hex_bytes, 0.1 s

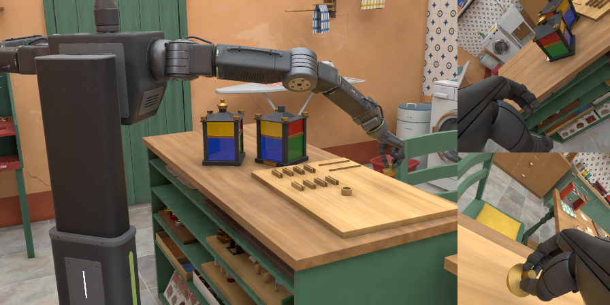R 489 476 1546, 0 100 0, 99 0 11, 8, tips 13 28 104, 20 47 105, 5 49 105, -8 35 48, -18 34 43. L -528 270 1895, 0 100 0, -86 0 -51, 40, tips 13 -13 104, 20 -65 105, 5 -66 105, -9 -33 55, -18 -33 50. Base. Camera 572, -1 26 96, 100 3 0

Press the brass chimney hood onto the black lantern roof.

91678B7658007FF768FFF80080080080080080080080080080080080080080080080080080080080080081B800800800800800800800800800800800800800800800800800800
